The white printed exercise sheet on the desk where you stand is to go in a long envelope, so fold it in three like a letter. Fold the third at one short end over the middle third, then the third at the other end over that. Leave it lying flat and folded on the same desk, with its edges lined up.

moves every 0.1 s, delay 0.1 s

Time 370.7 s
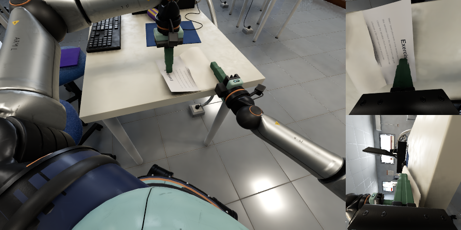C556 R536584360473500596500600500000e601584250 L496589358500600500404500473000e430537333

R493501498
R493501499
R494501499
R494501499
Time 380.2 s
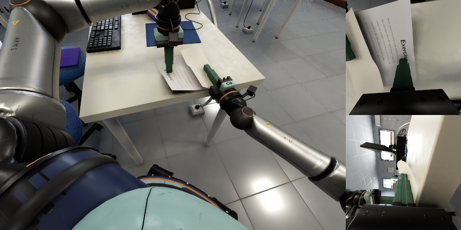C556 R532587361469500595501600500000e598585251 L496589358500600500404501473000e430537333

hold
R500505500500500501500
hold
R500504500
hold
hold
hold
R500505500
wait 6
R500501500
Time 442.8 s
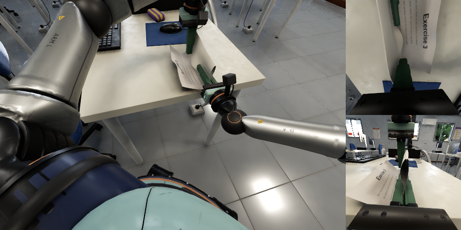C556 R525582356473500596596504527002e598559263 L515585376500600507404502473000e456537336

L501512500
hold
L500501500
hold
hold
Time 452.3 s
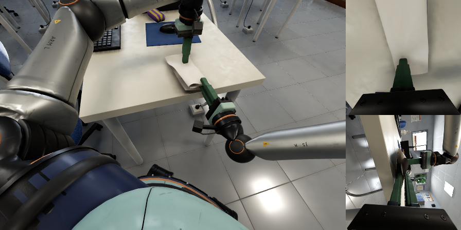C556 R526584334473501596520402506008e598541263 L511588371499600500404499473000e451538336

R508499471 L500502501
R504500483
hold
R501501500500500501500 L500501500
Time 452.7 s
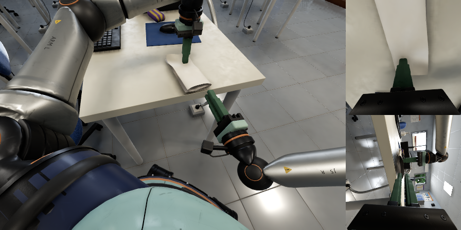C556 R528583324473500596520402506008e603543259 L511589371499600500404499473000e451538336

L500502500
hold
hold
R501499501500500499492
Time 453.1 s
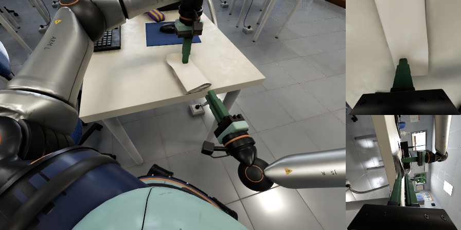C556 R529584324473500596521402506008e603543259 L511589371499600501404500473000e451539336

R505492504501498495500
R508486508503496492500e512484486
R505485519503495491500e509489488 L500502500
R499488531502496493500
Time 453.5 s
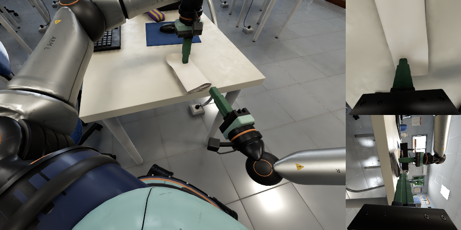C556 R531579328469500595511401504000e606538255 L511589371499600501404500473000e451538336

R492493537501498496500
R487499540
R486502541
R486503539
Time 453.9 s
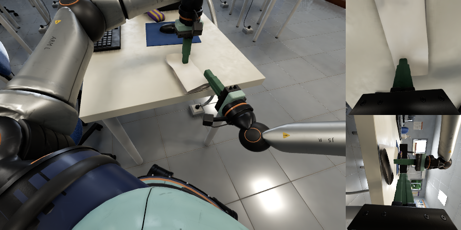C556 R526577346467500594507400503000e599538262 L511589371499600501404500473000e451539336

R489511529
R493519517
R497520508
R499515502
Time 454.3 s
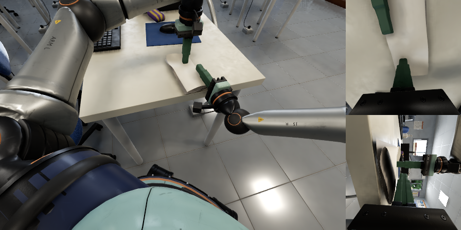C556 R523583355467500594507400503000e593544267 L511589371499600501404500473000e451539336

R500508500
hold
hold
hold
L500491500
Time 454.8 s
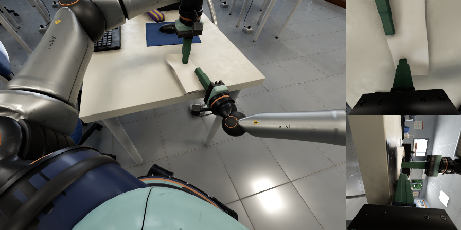C556 R523585355467500594507400503000e593546267 L511589371499600501404500473000e451539336

L500482502
L503478509500498499500
L505481515500496499500
L506493517500496500500
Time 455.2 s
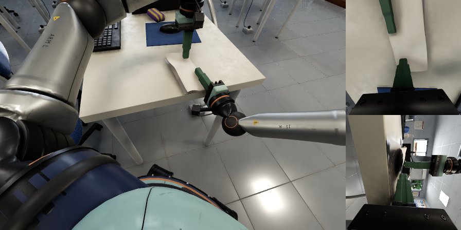C556 R523585355467500594507400503000e593546267 L512582373500600500404500471000e455535335

L505504514500497500500
L503507508500498500500
L501502503
L500500501
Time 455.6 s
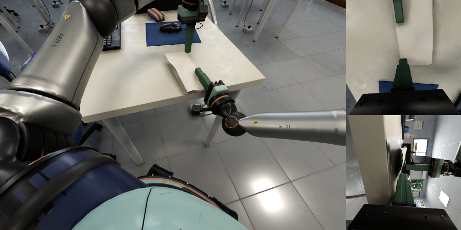C556 R523585355467500594507400503000e593546267 L514582378500600500406500467000e459536335

hold
L500501501
L499506502
L498511504
L498514503
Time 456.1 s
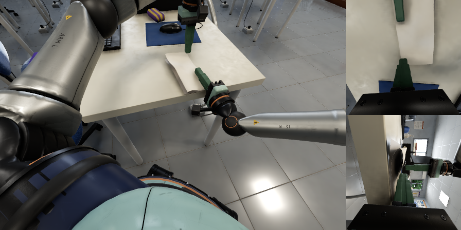C556 R523585355467500594507400503000e593546267 L514584379500600500406500467000e459537335

L499513501
L500508500
L501502499
L502494495
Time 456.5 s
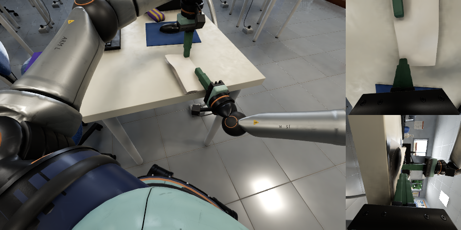C556 R523585355467500594507400503000e593546267 L513588379500600500406500467000e458538336

L503489491
L505494485
L506502482
L504507487
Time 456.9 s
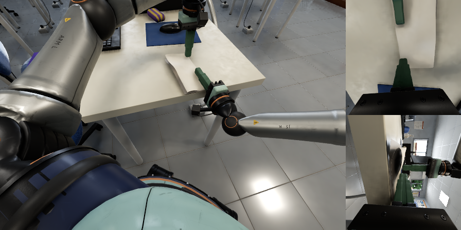C556 R523585355467500594507400503000e593546267 L515586374500600500406500467000e456537336

L501508496
L500505500
L501501499
L502495496
